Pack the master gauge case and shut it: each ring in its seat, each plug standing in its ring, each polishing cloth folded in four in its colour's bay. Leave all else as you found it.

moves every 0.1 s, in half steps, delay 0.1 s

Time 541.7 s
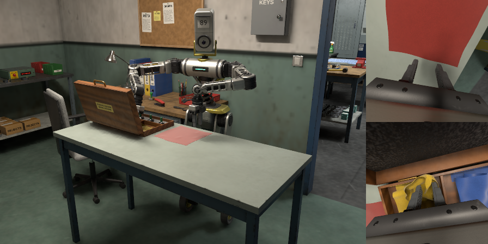C517 R421657740479594473422500563025e417583821 L523647706500600500562500578044e595582702

R508476507504498498500
R517468514507500495500
R527468521509500492500
R537480524515500489500
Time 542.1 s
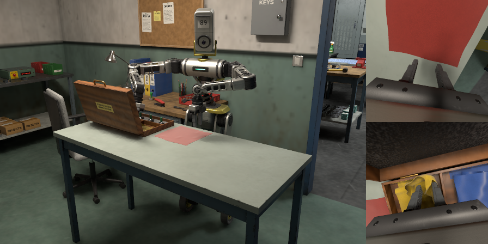C517 R424652742481595477422500562025e417580823 L523647706500600500562500578044e595582702

R545494528520500486500
R550502527523500483500e502492483 Le500502500
R549502526520500483500e502492483
R538502520516500487500
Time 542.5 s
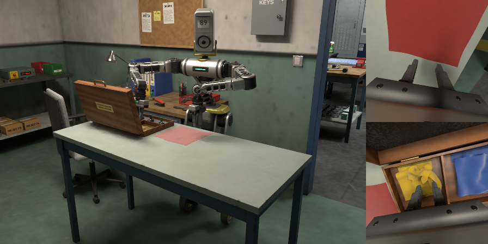C517 R433650748492599491421500562025e417579820 L523647706500600500562500578044e595582702

R525502514511500491500
R513500506
hold
R500500500
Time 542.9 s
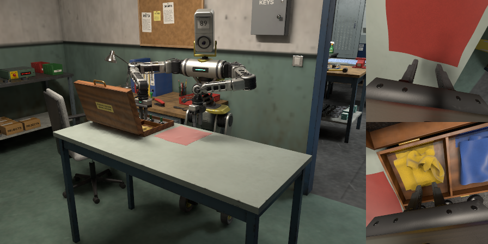C517 R438650751498600497421500562025e417579819 L523647706500600500562500578044e595582702

hold
hold
hold
hold
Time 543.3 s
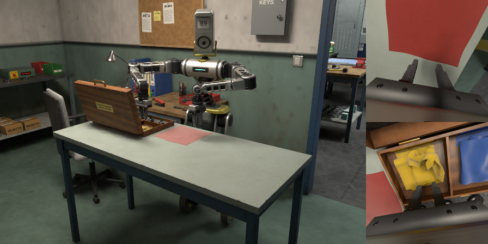C517 R438650750498600497421500562025e417579819 L523647706500600500562500578044e595582702

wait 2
R500508500503500500505
R502516501503500500514
R502524501501500498500
R502528501
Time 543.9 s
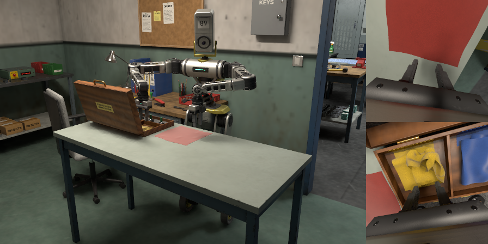C517 R438653751498600498421500562039e418580818 L523647706500600500562500578044e595582702

R502530501501500498500
R502530501
R499532502501500498500
R497532500503500500500
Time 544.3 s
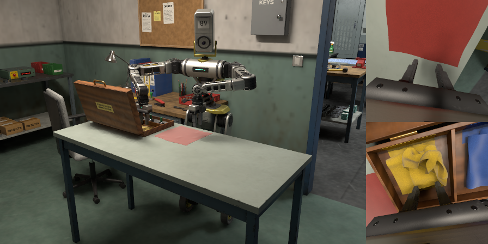C517 R439659751499600499421500562039e418582817 L523647706500600500562500578044e595582702

R498524499503500500500
R498516499
hold
hold
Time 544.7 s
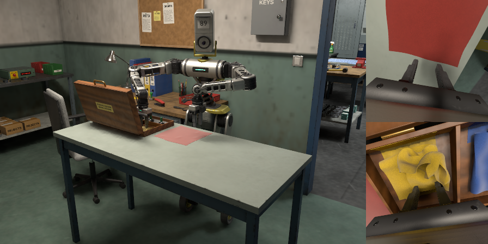C517 R438664751499600501421499562039e418585815 L523647706500600500562500578044e595582702

hold
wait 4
R500502500
R500506500
R500508500
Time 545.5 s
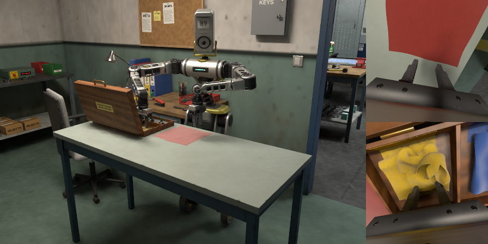C517 R438665751499600501421499562039e418585815 L523647706500600500562500578044e595582702

R500506500
R500506500
R500508500501500498493
hold
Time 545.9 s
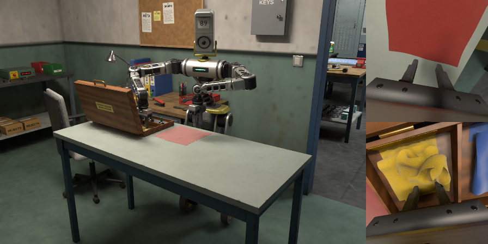C517 R438665751500600500421499562033e418585815 L523647706500600500562500578044e595582702

R499506502500500500493
hold
R499506502500502500493
hold
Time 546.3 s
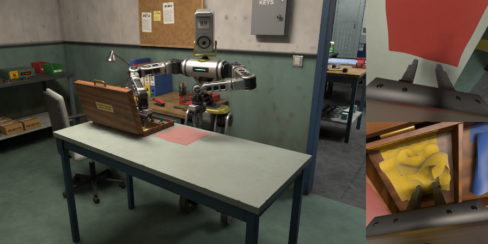C517 R438665750500600500422500562020e418585815 L523647706500600500562500578044e595582702

R497506503503500500493
hold
R499508502500500500495
hold
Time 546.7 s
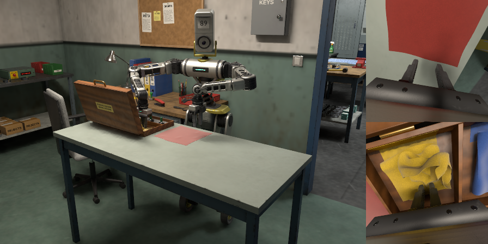C517 R438665750500600500421500562008e418585815 L523647706500600500562500578044e595582702

hold
R499506502
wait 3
R500506503502500501495
hold
R499508502
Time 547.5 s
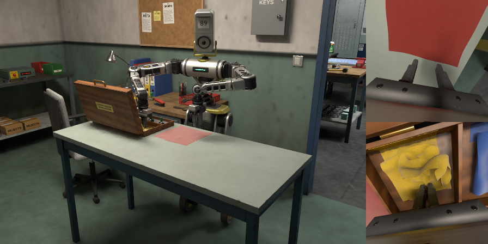C517 R438665751499600500422500562002e418585815 L523647706500600500562500578044e595582702

hold
R499506502
hold
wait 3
R499496502495500496500
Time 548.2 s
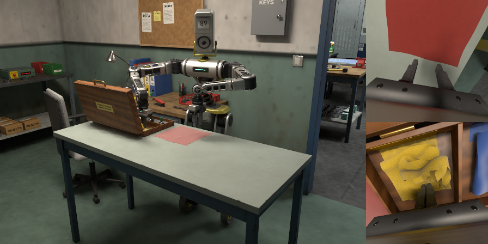C517 R438665751499600500421499562002e418585815 L523647706500600500562500578044e595582702

R500492503490502494500
R502484501482502490500
R502476501478502489500
R502474501474502488500
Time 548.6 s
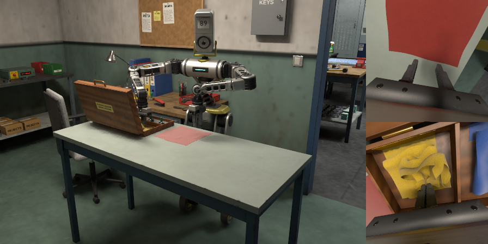C517 R438662751505599490422510562002e417585824 L523647706500600500562500578044e595582702

R504476498471502488500
R504478498471504488500
R506480500474504488500
R506484500479502490500
